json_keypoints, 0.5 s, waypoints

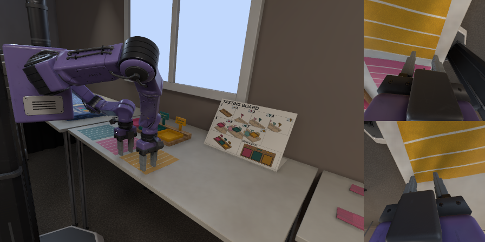R 393 -235 25, 0 0 -100, 96 29 0, 45. L 343 -69 29, 0 0 -100, -96 -29 0, 43. Base. Camera 87 -960 473, 51 81 -29, 85 -51 8
{"right": {"points": [392.7, -235.3, 145.3, 361.8, -244.6, 25.3, 423.8, -225.8, 25.4]}, "left": {"points": [343.3, -69.7, 149.2, 312.9, -78.6, 29.1, 373.7, -60.3, 29.2]}, "base": [0.0, 0.0, 0.000]}

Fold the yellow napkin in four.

{"right": {"points": [391.7, -236.9, 134.5, 360.8, -246.2, 14.5, 422.9, -227.4, 14.6]}, "left": {"points": [344.5, -72.1, 132.1, 314.1, -81.1, 12.1, 374.9, -62.8, 12.1]}}
